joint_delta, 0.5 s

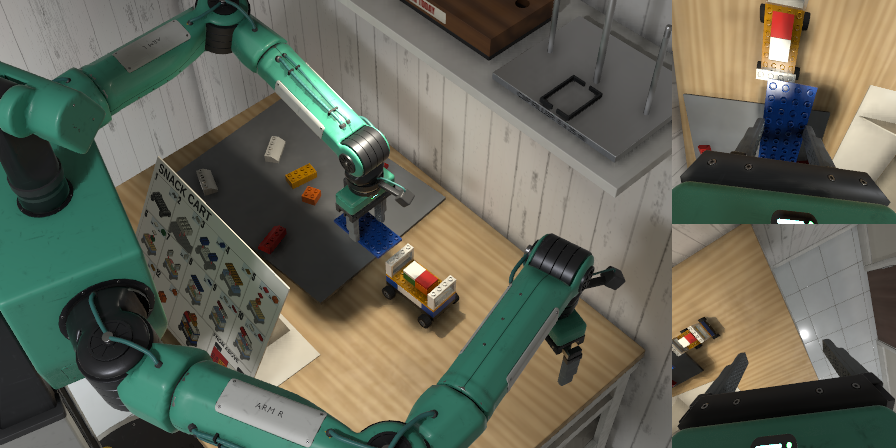R joints 97 55 -94 83 -86 93 -152, 655 -413 321, 0 0 -100, 0 -100 0, 110. L joints 89 22 -107 94 88 -73 -1, 577 51 154, -1 1 -100, -96 -29 1, 57. Torso joints 725. Base. Camera 116 -1002 1580, 22 59 -78, 90 -42 -6

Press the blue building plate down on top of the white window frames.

R496500499502498495502500 L480333526283534480465490 T505 B500500500
